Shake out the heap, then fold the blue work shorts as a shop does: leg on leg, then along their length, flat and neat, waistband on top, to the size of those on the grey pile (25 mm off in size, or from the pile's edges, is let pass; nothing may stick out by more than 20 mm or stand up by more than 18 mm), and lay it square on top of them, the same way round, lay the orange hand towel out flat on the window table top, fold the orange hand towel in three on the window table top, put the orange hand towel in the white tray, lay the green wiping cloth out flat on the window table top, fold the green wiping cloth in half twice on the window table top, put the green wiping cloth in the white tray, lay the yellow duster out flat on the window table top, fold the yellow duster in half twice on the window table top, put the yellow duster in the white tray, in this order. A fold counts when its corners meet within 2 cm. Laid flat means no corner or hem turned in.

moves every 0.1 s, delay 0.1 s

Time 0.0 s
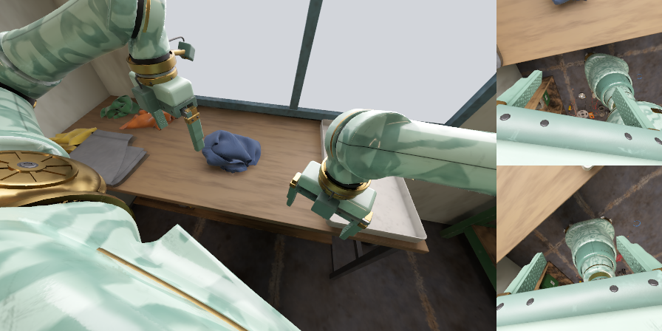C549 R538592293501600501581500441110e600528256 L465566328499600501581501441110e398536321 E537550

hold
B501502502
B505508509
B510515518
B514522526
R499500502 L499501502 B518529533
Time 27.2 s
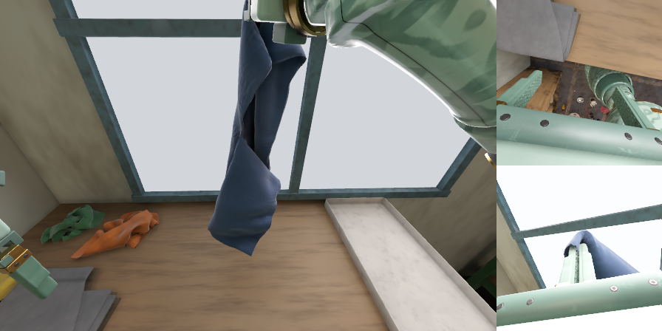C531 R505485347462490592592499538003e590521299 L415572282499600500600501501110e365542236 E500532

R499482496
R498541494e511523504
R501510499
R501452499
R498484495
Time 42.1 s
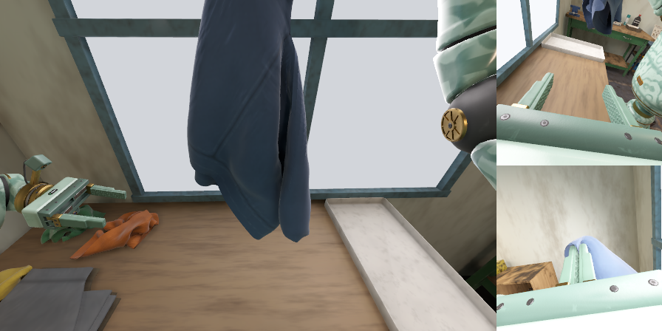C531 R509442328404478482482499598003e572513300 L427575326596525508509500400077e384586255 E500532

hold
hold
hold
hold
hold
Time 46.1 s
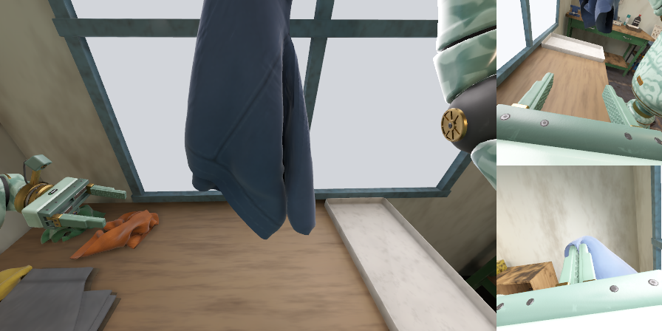C531 R509442328404478482482499598003e572513300 L427575326596525508509500400077e384586255 E500532

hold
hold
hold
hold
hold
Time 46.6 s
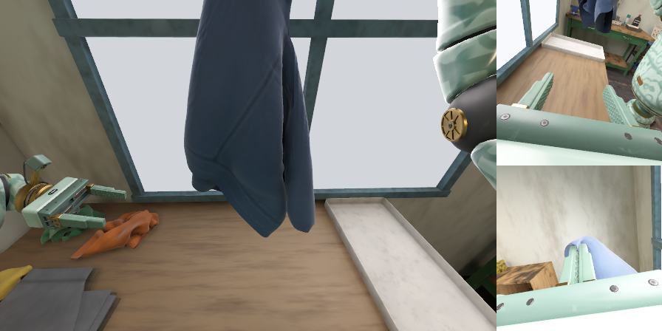C531 R509442328404478482482499598003e572513300 L427575326596525508509500400077e384586255 E500532

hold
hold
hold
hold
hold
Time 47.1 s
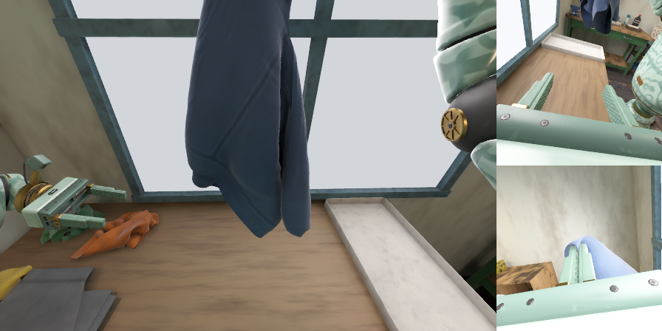C531 R509442328404478482482499598003e572513300 L427575326596525508509500400077e384586255 E500532

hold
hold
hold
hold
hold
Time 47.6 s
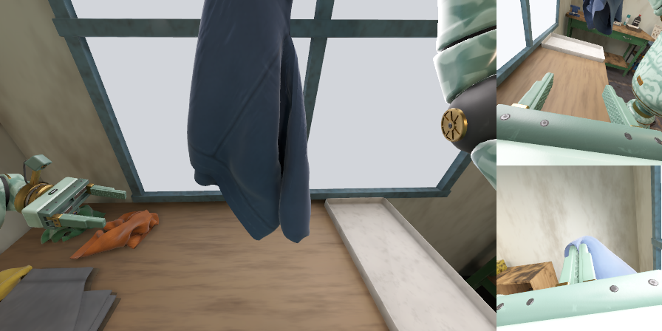C531 R509442328404478482482499598003e572513300 L427575326596525508509500400077e384586255 E500532

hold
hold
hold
L508502498500501497500
L517505496500502494505
L528508495500504491500
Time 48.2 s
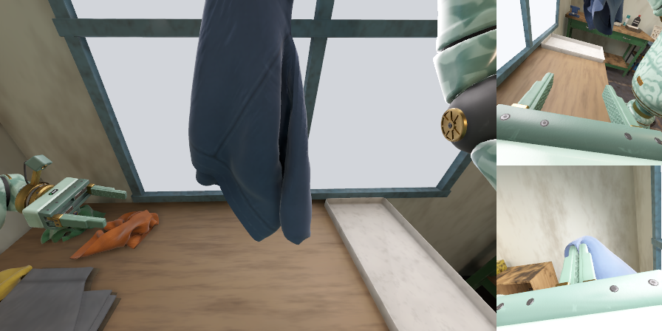C531 R509442328404478482482499598003e572513300 L428575326597524508508500400077e385587255 E500532

L535511495500506488500
L538512494500507486500
L538512493500507486500
L539511493499506486500
L539510494499506486500e537524503
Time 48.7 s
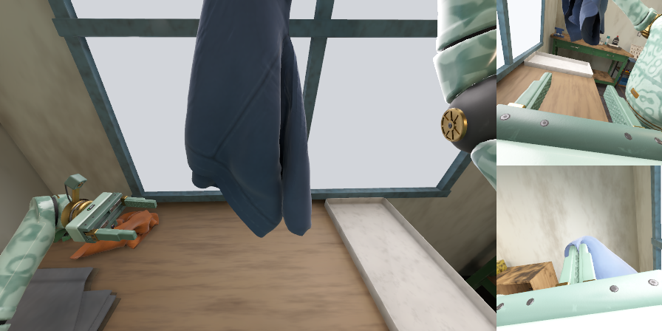C531 R509442328404478482482499598003e572513300 L446581323600502497497499400082e397599256 E500532

L539509493499507487500e541524504
L538505491499507488500e541521502
L538497489499506489500
L539489487498506490500
L540485485498506491500
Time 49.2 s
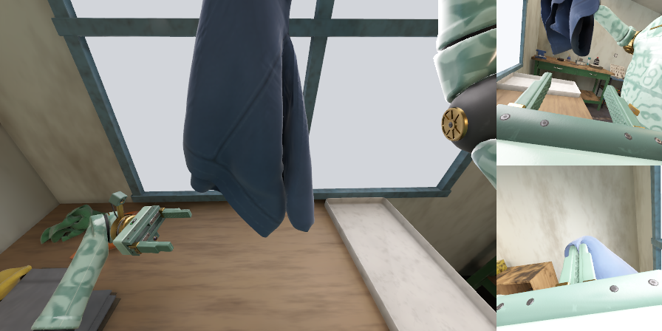C531 R509442328404478482482499598003e572513300 L467584319597479486485500401082e417610257 E500532

L540485486498506491500
L539485487498506491500e534507499
L535486488498506491500
L528489489498505493500
L520492491499503495500
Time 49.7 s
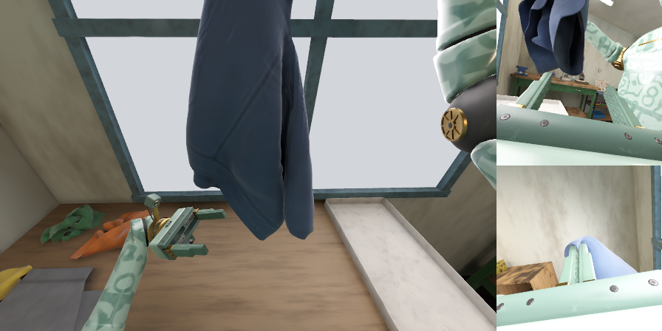C531 R509442328404478482482499598003e572513300 L487576313589462476474499403082e433615256 E500532

L510496495
L503499498500501499500
hold
L499499500500500500500
hold
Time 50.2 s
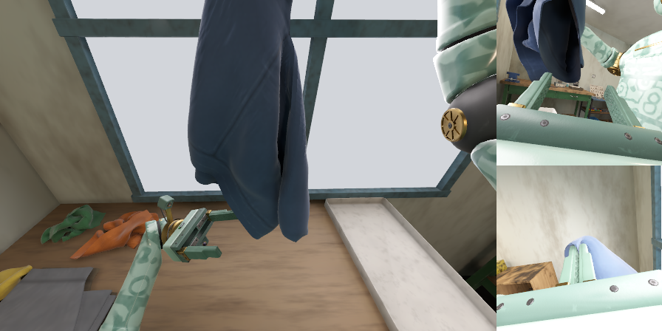C531 R509442328404478482482499598003e572513300 L493574310586457473471500404082e438615256 E500532

hold
L500500499
hold
hold
hold
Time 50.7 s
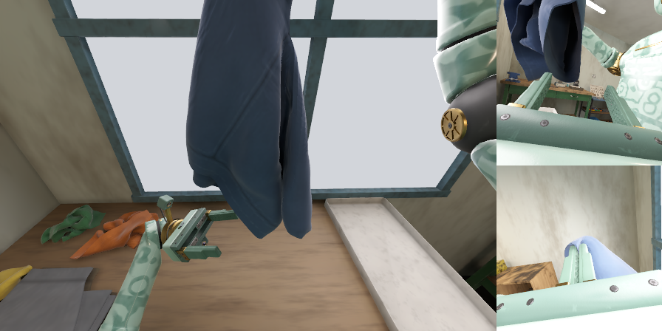C531 R509442328404478482482499598003e572513300 L493574310587457474471500404082e438615256 E500532

hold
hold
hold
hold
hold
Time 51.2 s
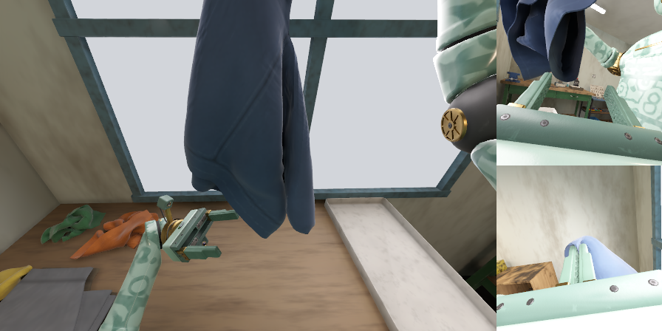C531 R509442328404478482482499598003e572513300 L493574310587457474471500404082e438615256 E500532

hold
hold
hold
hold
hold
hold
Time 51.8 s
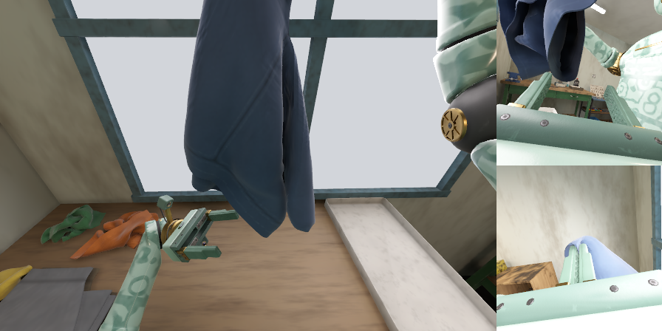C531 R509442328404478482482499598003e572513300 L493574310587457474471500404082e438615256 E500532

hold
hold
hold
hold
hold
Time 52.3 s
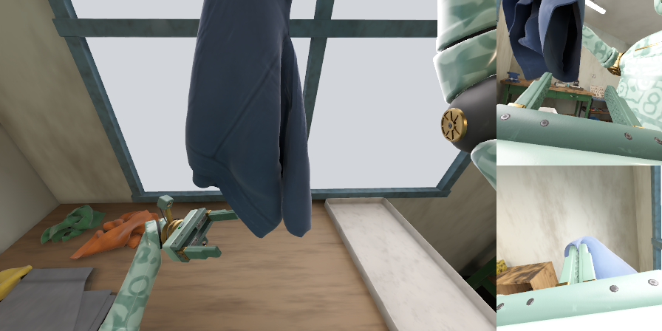C531 R509442328404478482482499598003e572513300 L493574310587457474471500404082e438615256 E500532

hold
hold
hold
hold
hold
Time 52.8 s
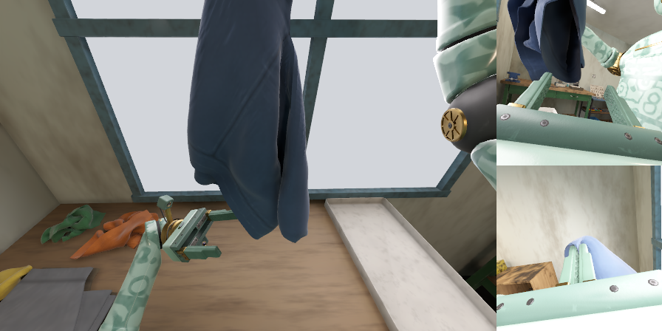C531 R509442328404478482482499598003e572513300 L493574310587457474471500404082e438615256 E500532

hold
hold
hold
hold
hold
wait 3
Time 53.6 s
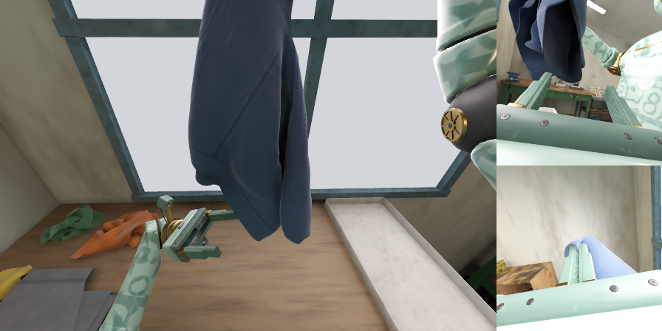C531 R509442328404478482482499598003e572513300 L493574310587457474471500404082e438615256 E500532

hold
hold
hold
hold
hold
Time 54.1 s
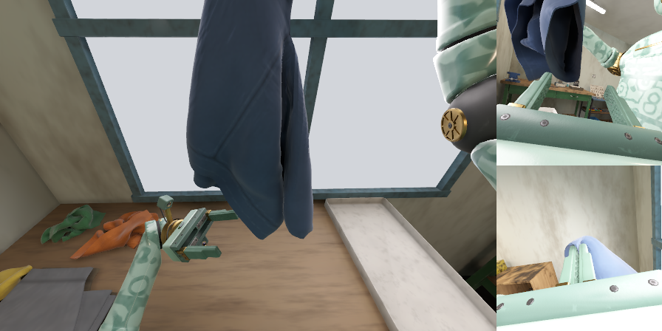C531 R509442328404478482482499598003e572513300 L493574310587457474471500404082e438615256 E500532

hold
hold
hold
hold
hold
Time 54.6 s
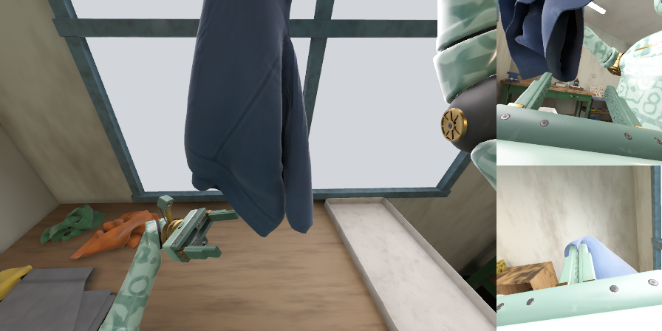C531 R509442328404478482482499598003e572513300 L493574310587457474471500404082e438615256 E500532

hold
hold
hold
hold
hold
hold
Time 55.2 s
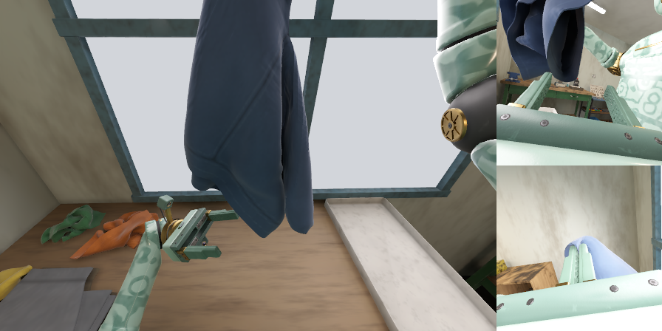C531 R509442328404478482482499598003e572513300 L493574310587457474471500404082e438615256 E500532

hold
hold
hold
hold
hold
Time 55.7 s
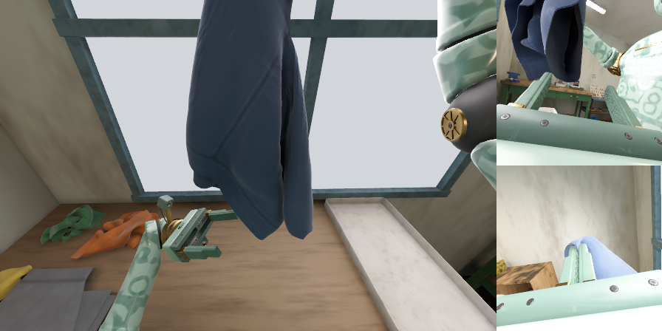C531 R509442328404478482482499598003e572513300 L493574310587457474471500404082e438615256 E500532

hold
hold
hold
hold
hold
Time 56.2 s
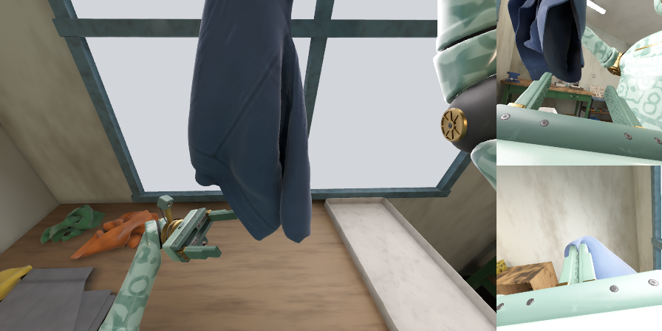C531 R509442328404478482482499598003e572513300 L493574310587457474471500404082e438615256 E500532

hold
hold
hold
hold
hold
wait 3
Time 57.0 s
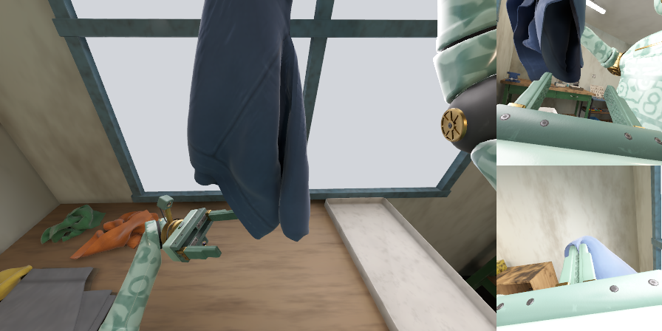C531 R509442328404478482482499598003e572513300 L493574310587457474471500404082e438615256 E500532

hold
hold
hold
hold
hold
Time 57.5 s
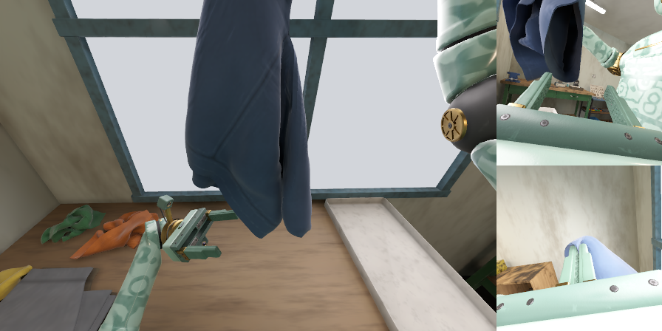C531 R509442328404478482482499598003e572513300 L493574310587457474471500404082e438615256 E500532

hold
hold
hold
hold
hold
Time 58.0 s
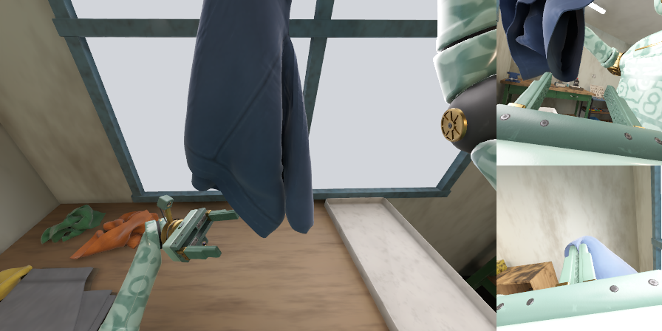C531 R509442328404478482482499598003e572513300 L493574310587457474471500404082e438615256 E500532

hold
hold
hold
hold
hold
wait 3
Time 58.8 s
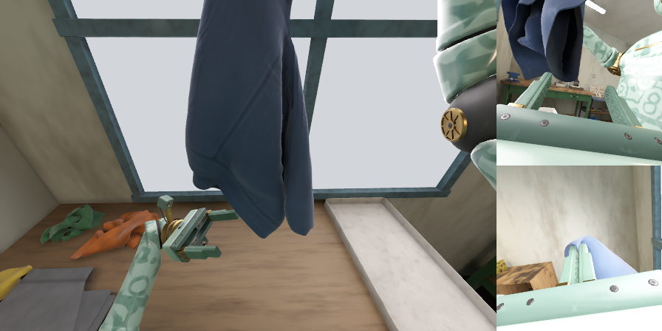C531 R509442328404478482482499598003e572513300 L493574310587457474471500404082e438615256 E500532

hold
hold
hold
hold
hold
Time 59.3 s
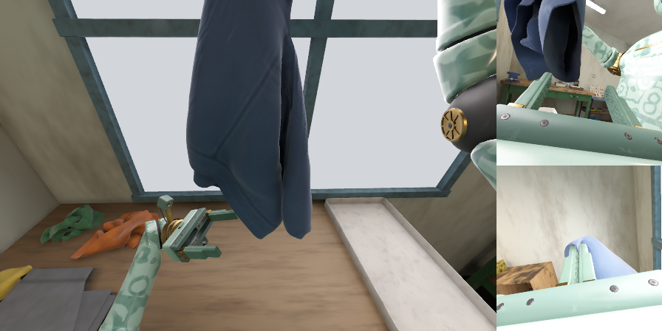C531 R509442328404478482482499598003e572513300 L493574310587457474471500404082e438615256 E500532

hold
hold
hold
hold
L507499500500500500505
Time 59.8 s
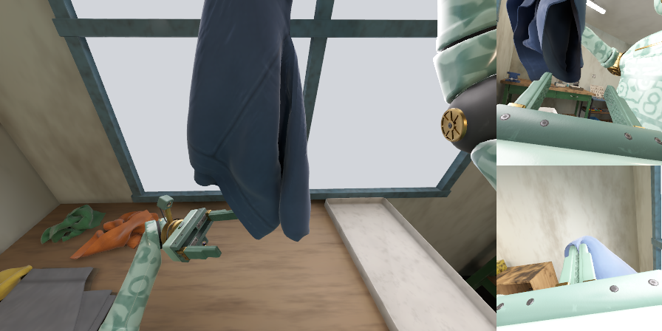C531 R509442328404478482482499598003e572513300 L493574310587457474471500404082e438615256 E500532

L515498500500500500510
L521497500
L523496501
L523493499
L521490496
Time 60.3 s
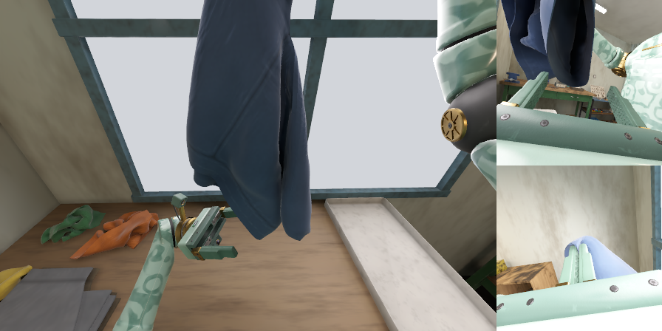C531 R509442328404478482482499598003e572513300 L502573311586457474471500404092e443615257 E500532

L521489493e519500497
L521489492500500500487
L516492494
L509496496
L503498497
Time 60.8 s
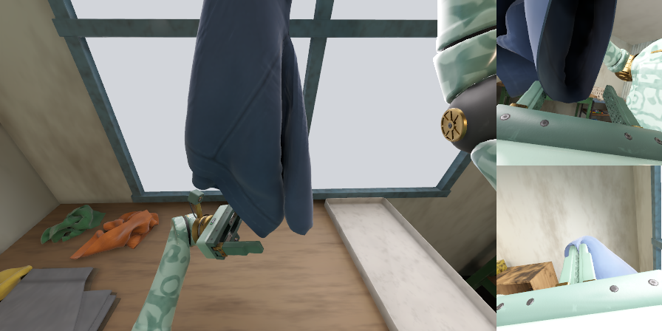C531 R509442328404478482482499598003e572513300 L512568308586457474471500404079e452615256 E500532

L501499498
hold
L500500500500500500478
hold
hold
hold
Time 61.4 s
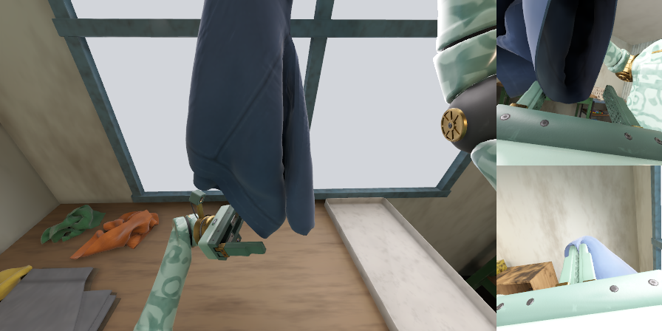C531 R509442328404478482482499598003e572513300 L513568308586457474471500404079e453615256 E500532

hold
hold
hold
hold
L500499499500500500479
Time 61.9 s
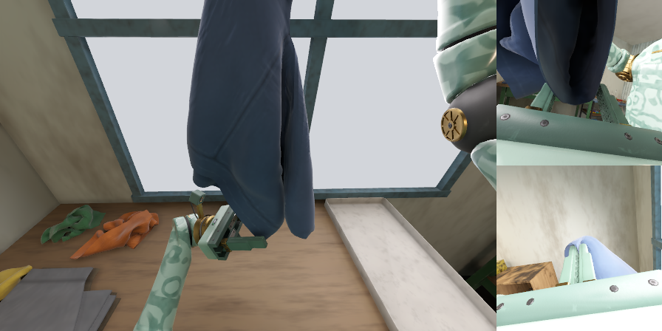C531 R509442328404478482482499598003e572513300 L513568308586457474471500404057e453615256 E500532

hold
hold
L500500499500500500490
L500500499500500500490
L500500499500500500490
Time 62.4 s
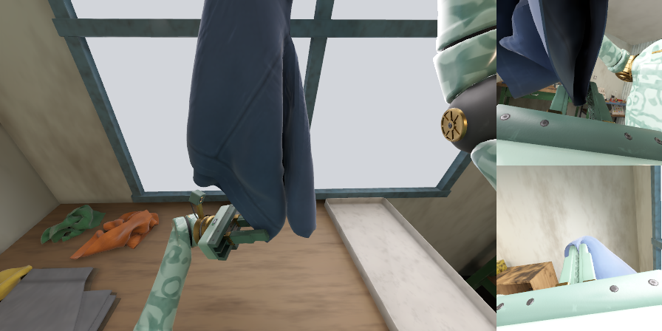C531 R509442328404478482482499598003e572513300 L513568308586457474471499404026e453615256 E500532

L500499499500500500490
L500499500500500500497
hold
hold
hold
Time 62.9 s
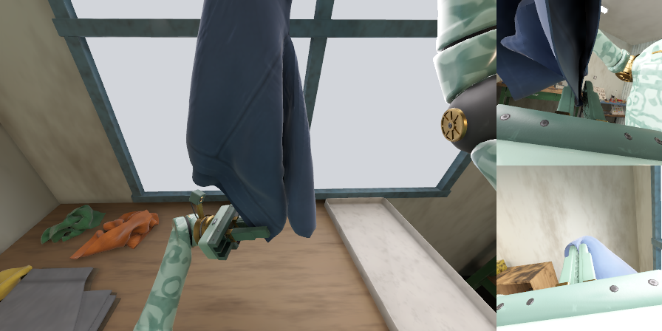C531 R509442328404478482482499598003e572513300 L513568308586457474471499404013e453615256 E500532

L500500499501500500493
L500500499501500500493
L500499499500500500500
hold
hold
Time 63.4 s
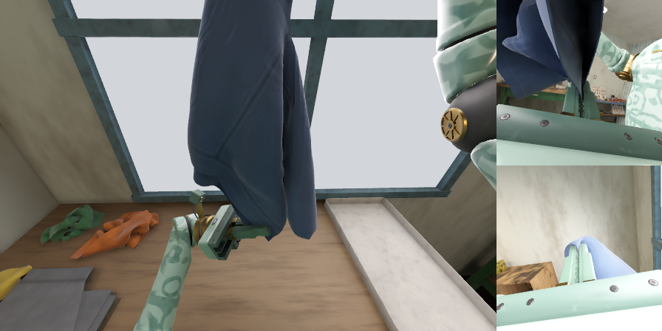C531 R509442328404478482482499598003e572513300 L513568308587457474471500404004e453615256 E500532

hold
hold
hold
hold
hold
